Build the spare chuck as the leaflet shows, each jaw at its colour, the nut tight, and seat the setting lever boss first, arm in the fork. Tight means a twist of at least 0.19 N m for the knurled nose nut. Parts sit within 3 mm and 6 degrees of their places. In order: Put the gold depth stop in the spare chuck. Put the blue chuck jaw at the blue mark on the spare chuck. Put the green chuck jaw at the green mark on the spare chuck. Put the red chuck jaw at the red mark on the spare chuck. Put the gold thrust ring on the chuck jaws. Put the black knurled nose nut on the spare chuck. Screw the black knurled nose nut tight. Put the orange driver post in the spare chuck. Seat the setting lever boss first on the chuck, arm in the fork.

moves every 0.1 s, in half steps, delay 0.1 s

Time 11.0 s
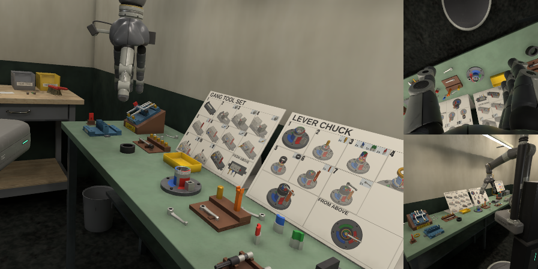C514 R451525454500600500485500599152t500408676i530590678m500590678r470590678e360435422

hold
B502500504
B506500513
B512500527
B518501540
R501500502 B523501551
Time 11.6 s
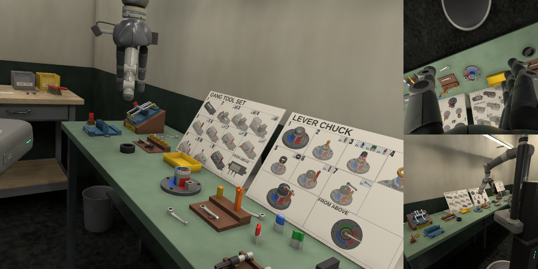C514 R453525461500600500479500598152t500408676i530590678m500590678r470590678e363435423

R499500503 B527501558
B530502566
B533502572
B534502573
R501500502 B533502573
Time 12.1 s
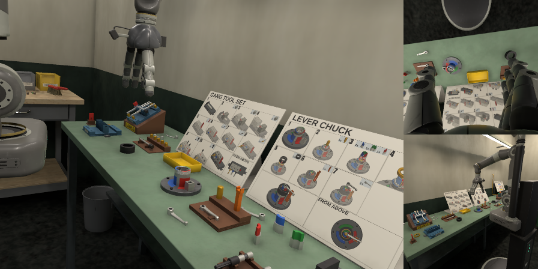C514 R455525490500600500456500590152t500408676i530590678m500590678r470590678e377435430

B532502570
B530502565
B527502557
B522501547
R501500497 B517501535
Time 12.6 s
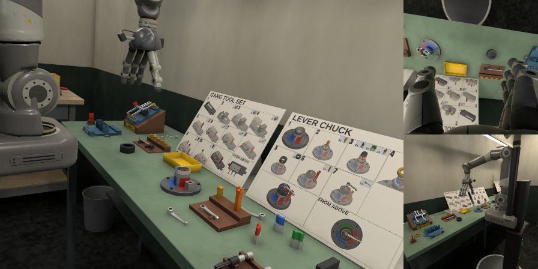C514 R451525519500600500435500576152t500408676i530590678m500590678r470590678e390435442

B511501524
B505500511
hold
hold
hold
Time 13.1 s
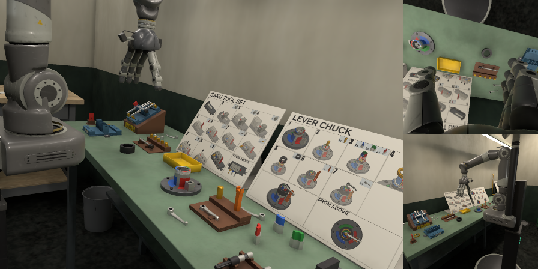C514 R448525525500600500431500572152t500408676i530590678m500590678r470590678e393435446

R502500499
hold
hold
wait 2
Ri500504498r500504498
Ri500515493r500515493
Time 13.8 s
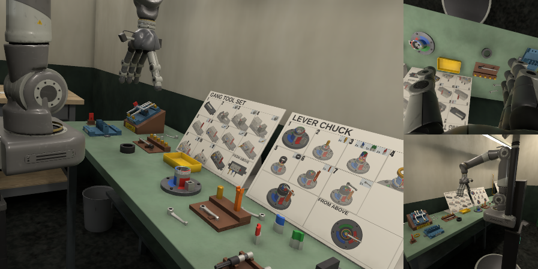C514 R449525525500600500431500572152t500408676i530590678m500590678r470590678e393435446

Ri500524487r500524487
Ri500528483r500528483
Ri500522484r500522484
hold
hold
